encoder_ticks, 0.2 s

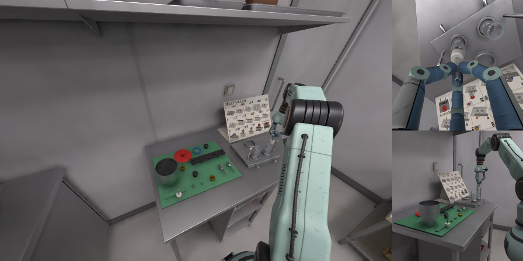R joints 57 41 58 6 77 -78, 340 -521 192, 0 0 -100, 94 34 0, 3, tips 0 -10 145, 8 4 145, -8 4 145. Torso joints 280. Base. Camera 48 167 665, 70 -39 -60, -49 -87 0
2698,2509,2712,2119,2924,1159,3,0,-10,145,8,4,145,-8,4,145,280,0,0,2048

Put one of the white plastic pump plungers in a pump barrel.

2697,2510,2718,2119,2917,1159,19,0,11,131,-18,-12,122,19,-11,123,280,0,0,2048
